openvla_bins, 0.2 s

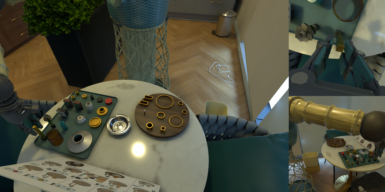R -472 135 708, 2 69 72, -27 70 -66, 24. Camera 1431, -3 -69 -72

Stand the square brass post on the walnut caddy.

128 128 128 128 128 128 17
